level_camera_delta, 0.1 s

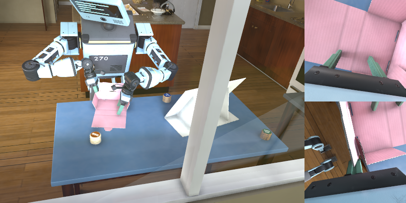R -279 859 1409, 33 93 -19, 4 -21 -98, 0. L -130 866 1279, -34 94 -3, -9 0 100, 80. Base. Camera 882, 4 53 85, 100 -8 0

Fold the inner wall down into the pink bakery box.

R498500499500500501501 L498506501500500500501 B500500500
